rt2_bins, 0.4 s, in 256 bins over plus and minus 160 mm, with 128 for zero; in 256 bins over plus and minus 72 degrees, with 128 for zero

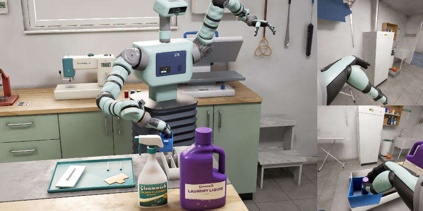R 511 -270 145, -35 55 -76, 85 53 -1, 9, tips 15 28 105, 18 52 106, 4 47 103. L 253 493 504, 67 -35 -65, -57 -81 -15, 81, tips 13 10 103, 18 -89 104, 3 -89 105. Base. Camera 1924 -1017 750, -85 43 -29, 46 89 -2

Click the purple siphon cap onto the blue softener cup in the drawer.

0 131 140 124 128 128 142 255 129 128 128 128 128 128 128 128 128 128 129 128 128 128 128 0 128 128 128 128 128 128 128 128 128 128 128 128
